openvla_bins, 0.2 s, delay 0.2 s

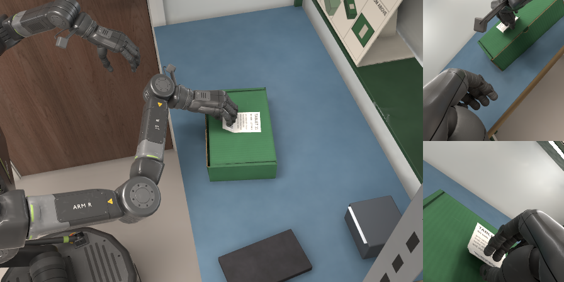R 43 -71 1263, 46 54 71, 89 -31 -34, 11, tips 16 33 125, 21 58 126, 4 59 125, -12 57 121, -27 56 109. L -268 -220 1318, 18 63 76, -97 1 23, 60, tips 15 -9 125, 21 -84 126, 4 -84 125, -13 -85 122, -27 -87 109. Base. Camera 1036, -4 -62 -78

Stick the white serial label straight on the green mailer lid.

130 128 129 127 108 144 51 128 126 127 128 130 128 128 130 128 128 130 128 128 131 128 128 128 128 128 128 128 161 128 128 128 128 128 128 128 128 128 128 128 128 128 128 128 128 128 128
